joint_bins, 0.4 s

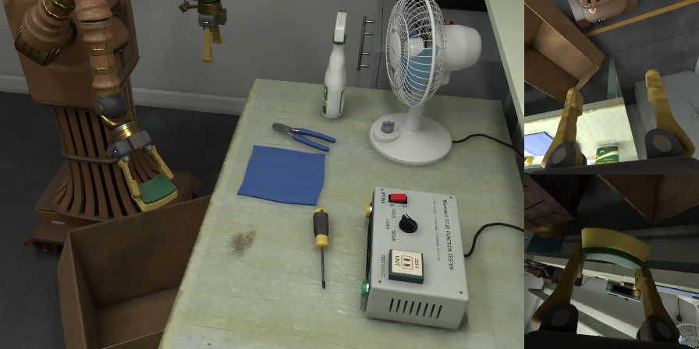R joints 145 14 -32 131 -4 33 10, 402 -513 755, 54 -45 -71, 61 79 -4, 78. L joints 118 11 74 91 117 80 -105, 431 -7 843, 0 0 -100, 0 100 0, 100. Torso joints 185. Camera 835 -1444 1655, -13 74 -66, 98 17 0

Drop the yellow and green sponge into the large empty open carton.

69 154 148 110 123 167 125 196 128 128 128 128 128 128 128 255 128
